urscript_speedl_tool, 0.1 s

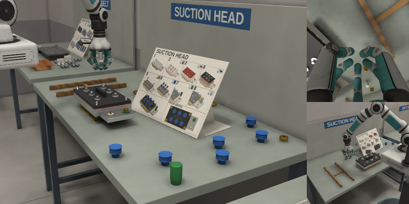R -259 379 1706, 0 100 -1, 88 1 48, 28, tips 0 -26 145, 18 -6 143, 11 16 143, -11 16 143, -18 -6 143. Base. Camera 526, 0 31 95, 100 0 0

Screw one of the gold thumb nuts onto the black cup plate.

speedl(in_tool([0.000, 0.000, 0.000, 0.00, 0.00, 0.00]), a=5)
rq_move(226)
set_thumb([0.000, 0.061, -0.017])
set_index([-0.070, 0.022, -0.034])
set_middle([-0.046, -0.064, -0.034])
set_ring([0.038, -0.063, -0.033])
set_little([0.079, 0.020, -0.033])
set_base([0.165, -0.141, 0.00])
